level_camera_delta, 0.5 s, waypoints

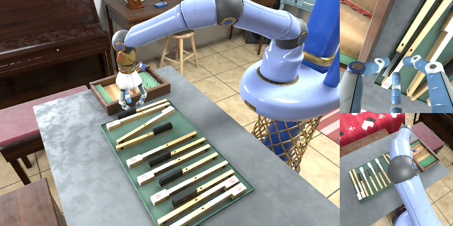R -148 604 763, 0 100 0, 51 0 -86, 30, tips 0 -23 146, 20 11 147, -20 11 147. Base. Camera 675, 0 65 76, 100 0 0

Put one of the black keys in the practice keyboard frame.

R500531497500500499501t500501500i499500500m501499500 B500500500
